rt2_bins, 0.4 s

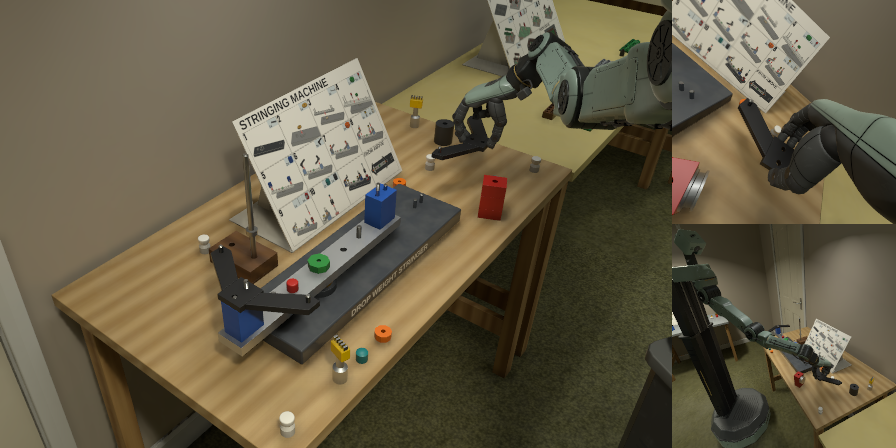R 792 -182 121, 0 -1 -100, 78 62 -1, 48, tips 20 23 149, 30 90 150, 8 90 150, -13 51 68. Base. Camera -418 601 895, 76 -27 -59, -33 -94 1

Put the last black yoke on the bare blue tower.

0 128 128 155 128 128 128 181 128 128 128 128 128 128 128 128 128 128 128 128 128 128 128
